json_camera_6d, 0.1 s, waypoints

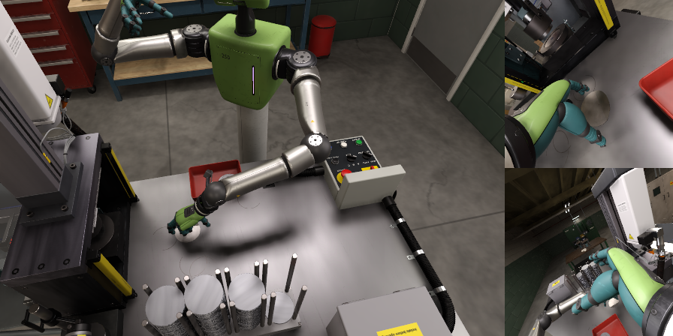R -271 -411 869, 76 64 -9, -52 52 -68, 96, tips 15 -12 123, 21 106 124, 4 106 125, -13 107 122, -28 104 102. L -213 203 1088, 0 64 77, 99 -13 11, 96, tips 15 12 123, 24 -106 124, 6 -107 125, -10 -41 66, -21 -39 60. Camera 1899, -1 -63 -77
{"right": {"position": [-0.271, -0.411, 0.869], "rotation": [0.388, -0.570, -0.724, -0.517, 0.516, -0.683], "gripper": 0.096, "thumb": [0.015, -0.012, 0.123], "index": [0.021, 0.106, 0.124], "middle": [0.004, 0.106, 0.125], "ring": [-0.013, 0.107, 0.122], "little": [-0.028, 0.104, 0.102]}, "left": {"position": [-0.213, 0.203, 1.088], "rotation": [-0.168, -0.759, 0.630, 0.986, -0.126, 0.110], "gripper": 0.096, "thumb": [0.015, 0.012, 0.123], "index": [0.024, -0.106, 0.124], "middle": [0.006, -0.107, 0.125], "ring": [-0.010, -0.041, 0.066], "little": [-0.021, -0.039, 0.060]}}

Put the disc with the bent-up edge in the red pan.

{"right": {"position": [-0.271, -0.411, 0.869], "rotation": [0.388, -0.570, -0.724, -0.517, 0.516, -0.683], "gripper": 0.096, "thumb": [0.015, -0.012, 0.123], "index": [0.021, 0.106, 0.124], "middle": [0.004, 0.106, 0.125], "ring": [-0.013, 0.107, 0.122], "little": [-0.028, 0.104, 0.102]}, "left": {"position": [-0.219, 0.205, 1.087], "rotation": [-0.168, -0.758, 0.630, 0.986, -0.126, 0.111], "gripper": 0.096, "thumb": [0.015, 0.012, 0.123], "index": [0.024, -0.106, 0.124], "middle": [0.007, -0.107, 0.125], "ring": [-0.010, -0.041, 0.065], "little": [-0.020, -0.039, 0.059]}}
